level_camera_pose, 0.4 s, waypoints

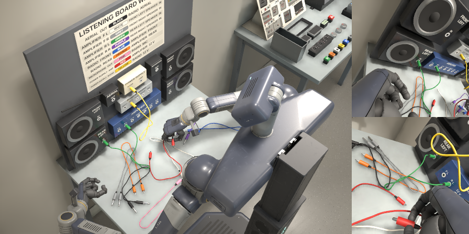R 13 1459 1006, 0 100 -3, -100 0 -6, 1, tips 18 34 107, 19 56 109, 7 45 62, -10 43 55, -22 42 50. L -257 1378 744, 76 34 55, 64 -26 -72, 12, tips 18 -28 107, 17 -67 108, 6 -43 74, -10 -40 66, -22 -39 59. Base. Camera 1571, 2 79 62, 100 -2 0
R503865501500600497400500494001t500500500i500500500m500500500r500500500l500500500 L436844436576534555564474428012t500500500i500500500m500500500r500500500l500500500 B500500500

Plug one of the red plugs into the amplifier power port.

R501865504497598482402500520000t501509495i502490494m500499501r500499500 Lt500501500m500500501
